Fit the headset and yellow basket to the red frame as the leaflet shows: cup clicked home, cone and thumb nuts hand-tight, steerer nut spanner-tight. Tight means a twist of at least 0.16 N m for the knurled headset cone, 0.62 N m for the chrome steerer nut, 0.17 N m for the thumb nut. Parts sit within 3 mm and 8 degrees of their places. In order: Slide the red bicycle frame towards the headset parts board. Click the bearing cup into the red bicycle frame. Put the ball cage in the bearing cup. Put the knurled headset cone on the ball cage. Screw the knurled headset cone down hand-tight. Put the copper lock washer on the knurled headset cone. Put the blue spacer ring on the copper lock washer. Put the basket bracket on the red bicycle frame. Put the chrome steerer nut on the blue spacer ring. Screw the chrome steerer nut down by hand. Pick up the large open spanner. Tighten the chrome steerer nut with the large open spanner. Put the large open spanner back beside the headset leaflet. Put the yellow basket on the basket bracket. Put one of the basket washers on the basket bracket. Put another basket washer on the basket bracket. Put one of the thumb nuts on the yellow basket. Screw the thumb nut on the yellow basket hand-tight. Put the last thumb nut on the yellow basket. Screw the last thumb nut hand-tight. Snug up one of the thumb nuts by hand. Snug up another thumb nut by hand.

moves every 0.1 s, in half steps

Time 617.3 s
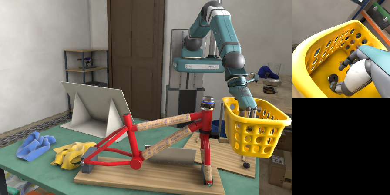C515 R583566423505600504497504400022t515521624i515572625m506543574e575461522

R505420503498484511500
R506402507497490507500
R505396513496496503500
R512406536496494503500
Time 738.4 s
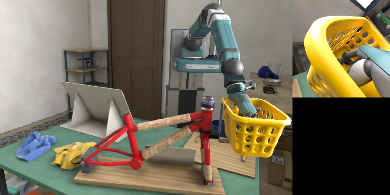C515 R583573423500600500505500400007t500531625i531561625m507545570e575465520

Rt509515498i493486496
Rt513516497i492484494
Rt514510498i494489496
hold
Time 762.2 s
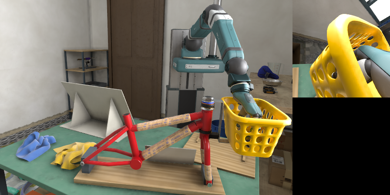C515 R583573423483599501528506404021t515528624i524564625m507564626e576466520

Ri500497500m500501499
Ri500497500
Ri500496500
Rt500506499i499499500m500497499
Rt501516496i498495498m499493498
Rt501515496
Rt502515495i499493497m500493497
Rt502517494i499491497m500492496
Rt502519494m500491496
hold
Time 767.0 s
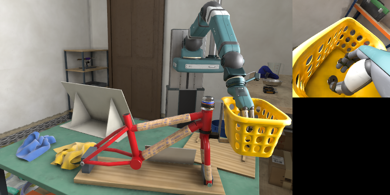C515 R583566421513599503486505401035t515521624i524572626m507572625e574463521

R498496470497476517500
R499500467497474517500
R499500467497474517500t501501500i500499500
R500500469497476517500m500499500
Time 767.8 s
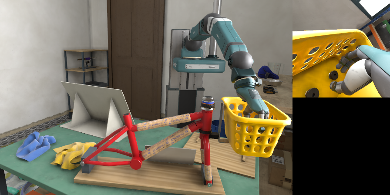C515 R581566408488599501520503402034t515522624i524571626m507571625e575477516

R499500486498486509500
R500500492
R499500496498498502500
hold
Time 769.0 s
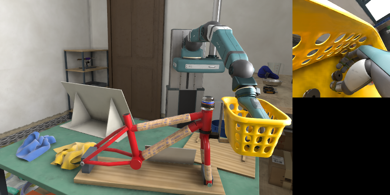C515 R581573406483599499526503404033t515523624i524571625m507571625e575485515

hold
Rt500505500i500497500m500496500
hold
Rm500496500
Rt500504500i500497500m500496500
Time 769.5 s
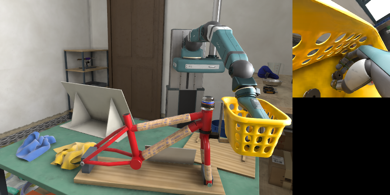C515 R581573406483599499526503404026t515527624i524568625m507567625e575485515

Rt500504500m500496500
Rt500504500i500497501m500496500
Rt500499500i500497501m500495500
Ri500496500m500498500
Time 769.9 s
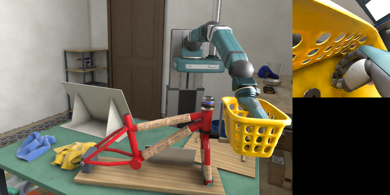C515 R581573406483599499526503404021t515528625i524565626m507563626e575485515

Ri500494500m500501500
Ri500494500
Rt500502500i500499500m500499500
Rt501512497i499495498m500494498
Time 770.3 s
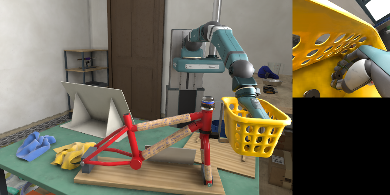C515 R581573406483599499526503404020t515527625i524562626m507563625e575485515

Rt502522493i498491496m499489496
Rt502523492i498489496m499489495
Rt502521493m499490496
Rt502521493i498489496
Rm500490496
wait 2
R498498500501508496500
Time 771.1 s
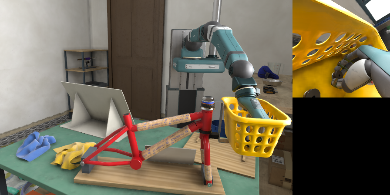C515 R581573406484599499526503403016t515530624i524561625m507561625e575485515

R498498500502514489500
R498500498501518487500
R498500498502518489500
R496498501502518489500
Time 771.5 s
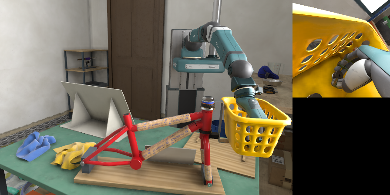C515 R581573406492600502514503401016t515530624i524560625m507561625e575486515

R496500501502518489500
R496500501501518487500
R496498501501518487500t504524491i498489496m499488495
R496498501501518487500t505527490i497488496m499486494
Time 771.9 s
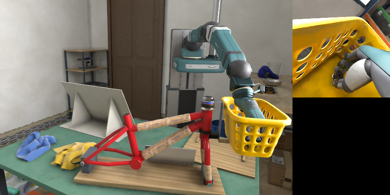C515 R581573406501600503501503400015t513530624i524559625m507562625e574485515

R496500501499518488500t506530488i497487495m498484493
R496500501499518488500
R494500501499518488500
R494500501499518488500
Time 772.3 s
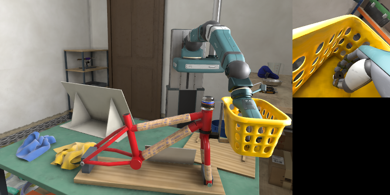C515 R581573406510599502489503401014t512531624i524559625m505562625e573484515

R494500501499518488500
R494500501498518488500
R493500504498516488500
R495500503498512492500t510529488
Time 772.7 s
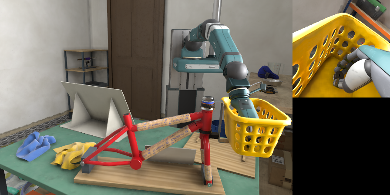C515 R581573406518598498478502402014t511532623i524559625m504562625e573482515

hold
hold
hold
R498500502
R499500504
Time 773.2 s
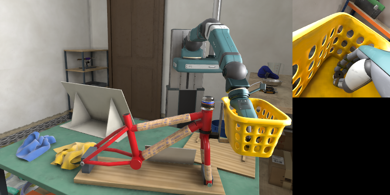C515 R581573406518598498477502403013t512532623i524560625m504562625e573482515

R497498505
hold
Rt510527489i496485494m501483492
hold
hold
R499500504
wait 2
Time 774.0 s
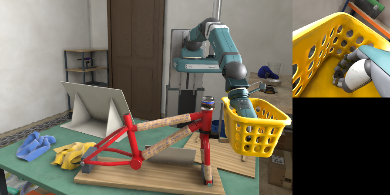C515 R580573407518598498477502403014t513533623i524560625m505562625e573481515

R499500504
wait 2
R498500502
R498500500t507521493i498488496m500487495
Rt503507498i499496498m500495498
Rt500499500i500501500m500501500
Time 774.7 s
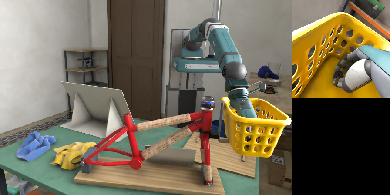C515 R580573406518598498477502403015t513532624i525560625m505563625e573482515

Rt500497500i499504500m500503500
Rt500495500i500505500m500505500
Rt502490500i500511500m500510500
Rt502492501i499511500m501510500
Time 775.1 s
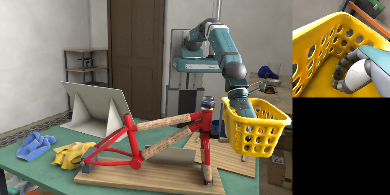C515 R580573407519598498477503403023t513528624i524565625m505567625e573482515

Ri499507500m501504500
Ri499501500
Ri500498500m500498500
hold
Rm500499500
hold
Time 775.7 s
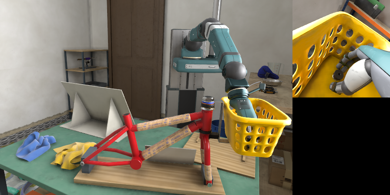C515 R580573407519598498477503403036t515521625i524572625m506572625e573482515

hold
R500480500
R500462500500498502500
R500460502501490506500
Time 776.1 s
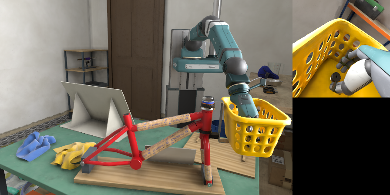C515 R580568407518598498478502402036t515521625i524572625m506572625e573479516

R503470505501484512500
R504480507501480514500
R503482505499480515500
R504484507499480515500
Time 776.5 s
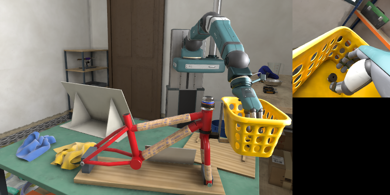C515 R580564408508600500492501400036t515521625i524572625m506572625e573475517

R504486507499482513500
R503488505500484510500
R503492504502488508500
R500494502501492504500
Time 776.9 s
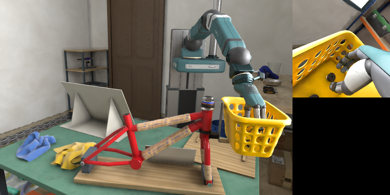C515 R581562409501600501502500400036t515521625i524572625m506572625e574472518

R500498500500498502500
hold
R500500500500500500500
R500502500t501502500i500499500
R499514494t500501500
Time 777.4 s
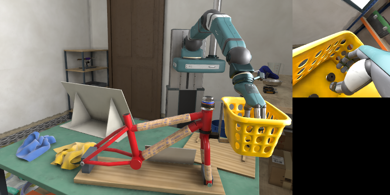C515 R581562409500600501503501400035t515521625i524572625m506572625e574472518

R498528490t500502500
R497540486t500501500m500499500
R498542488
R498538492
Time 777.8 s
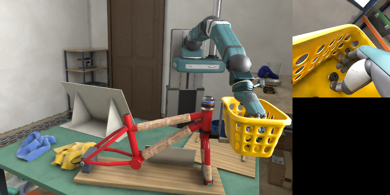C515 R580569407500600501503501400033t515523625i524571625m506571625e574480516

R500530498
R500518500
hold
hold
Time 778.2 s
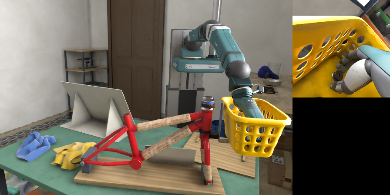C515 R580573406500600501503501400033t515523625i524571625m506571625e574484515

Rt500505500i500495500m500495500
hold
Rt500505500i500495500m500495500
Rt500505500i500495500m500495500
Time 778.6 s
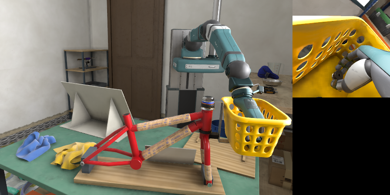C515 R580573406500600501503501400024t515527625i524566625m506566625e574484515

Rt500505500i500495500m500495500
Rt500505500i500495500m500495500
Rt500499500i500494500m500500499
Rt500505498i500498499m500498499
Rt501512496i499496498m500495497
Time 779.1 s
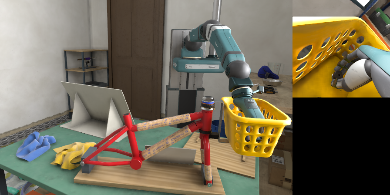C515 R580573406500600500503500400019t515529625i524561626m506564625e574484515

R500500502t502519494i499494497m500492497
Rt501514496i499494498m500493498
R501498504
hold
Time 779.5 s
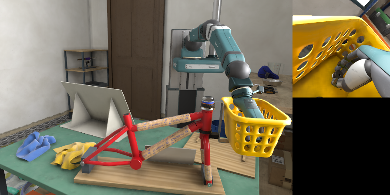C515 R580573406500600500503500400016t516531624i524562625m507563625e574483515

R501500504
R499500504t501515496i498493498m499491497
Rt501516495i498492497m499490496
R501498504t501517495i498491497
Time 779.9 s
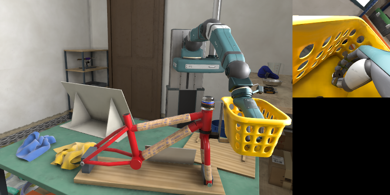C515 R581573407500600500503500400016t516532624i524562625m506564626e574482515

hold
hold
hold
R498500500
Rt501512496i499493498m500492497
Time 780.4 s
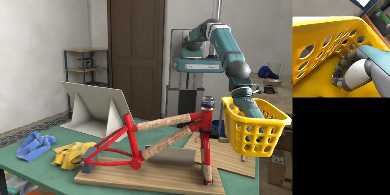C515 R581573407500600500503500400016t515532624i524562625m506564626e574482515

Rt500504499i500498499m500497499
Rt500499500i500501500m500501500
Rt500497500i500503500m500503500
Rt500495500i500505500m500505500
Rt500490500i500510500m500509500
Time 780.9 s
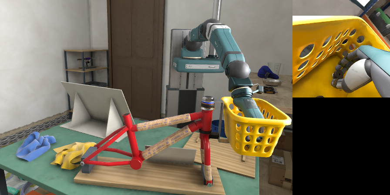C515 R580573407500600501503501400024t515528624i524566625m506568626e574482515

Rt500492500
Ri500505500m500504500
hold
Ri500499500m500499500
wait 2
R500496500
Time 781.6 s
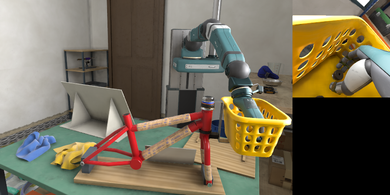C515 R580573407500600501503501400037t515521624i524573625m506573626e574482515

R500484500
R500472500
R501460504
R502456510
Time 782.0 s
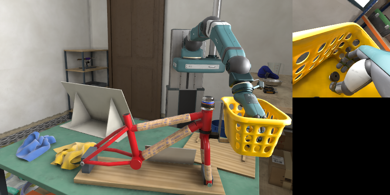C515 R581568407500600500503500400037t515521624i524572625m506573626e574478516

R502460512
R501472512
R500486508
hold
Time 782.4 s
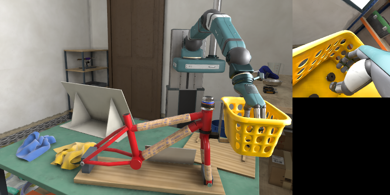C515 R581562409500600500503500400037t515521624i524572625m506573626e574471518

R500498500
hold
R500496500
R500478502
R500454508t500497500i500503500m500502500
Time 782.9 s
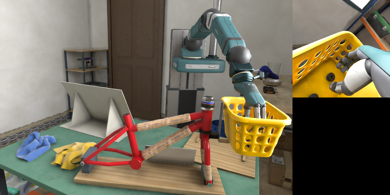C515 R581560410500600501503501400037t515521624i524572625m506573626e574470518

R499436533
R496430558t500494500i500506500m500505499
R496430577t500496500i500504500
R495434585t500495500i500505500m500505500
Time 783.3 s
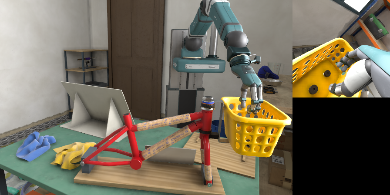C515 R580546420500600500503500400046t515516624i524578625m506577625e574452527

R496436587t500496500i500504500m500505500
R496436587t500495500i500505500m500505500
R496436587t500495500i500505500m500505500
R495436585t500495500i500504500m500505500
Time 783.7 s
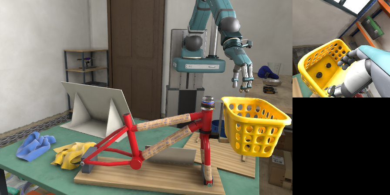C515 R580533438500600499503499400056t515511624i524583625m506583625e573434542

R495438585t500494500i500505500m500505500
R495442581i500504500m500505500
R495454564t500496500i500504500
R497466544502502500500
